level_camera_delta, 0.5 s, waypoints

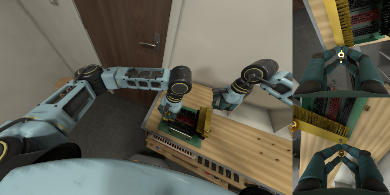R 368 432 255, 0 100 0, 7 0 100, 0, tips 18 -6 131, 19 8 131, -19 7 131, -19 -7 130. L 103 433 215, 0 100 0, 78 0 -63, 0, tips 19 8 130, 19 -7 131, -19 -8 131, -19 7 131. Base. Head 11 54. Camera 612, 0 81 58, 100 0 0

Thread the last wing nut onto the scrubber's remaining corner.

R500500500500500500501t500509496i500484492m500486493r500515492 L506505509501500499500t500491496i500515492m500515492r500486493 B500500500 E499500
